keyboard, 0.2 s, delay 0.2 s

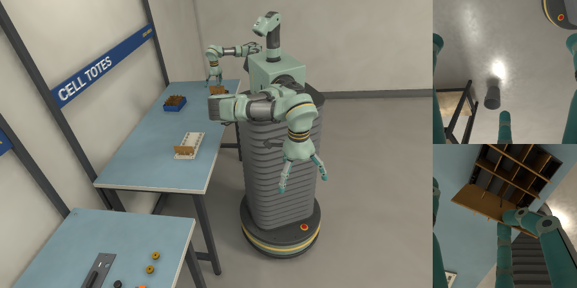R -108 810 1766, 0 100 -1, 96 0 -26, 51, tips 0 -87 145, 6 2 144, -7 3 144. L 170 631 640, 0 100 0, -24 0 97, 142, tips 0 82 147, 71 -41 147, -71 -41 147. Base. Camera 934, -8 59 80, 99 14 0

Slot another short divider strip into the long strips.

R> a1 f6 x1
